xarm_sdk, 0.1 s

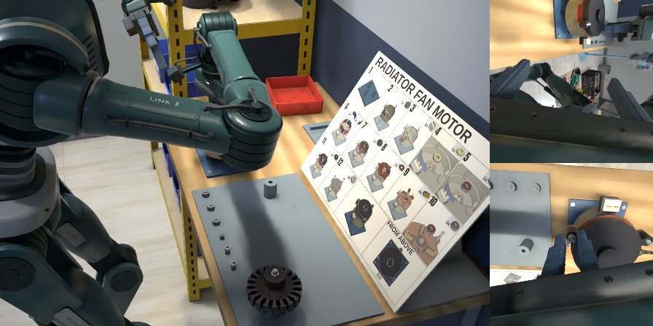R 368 -25 125, 0 1 -100, -28 96 1, 17. L 289 247 178, 19 -79 -59, -24 -62 75, 110. Base. Camera 139 -965 711, 24 78 -57, 96 -29 1
right.set_servo_cartesian([368.4, -24.7, 124.8, 179.7, 0.1, -163.8])
right.set_gripper_position(134)
left.set_servo_cartesian([289.4, 246.5, 178.3, 128.2, -17.5, 0.1])
left.set_gripper_position(850)
base.move(0.0, 0.0, 0.0)

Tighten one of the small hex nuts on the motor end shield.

right.set_servo_cartesian([368.3, -23.6, 125.3, 179.7, 0.1, -148.3])
left.set_servo_cartesian([289.4, 246.6, 178.3, 128.2, -17.5, 0.1])
base.move(-0.1, 0.1, 0.0)
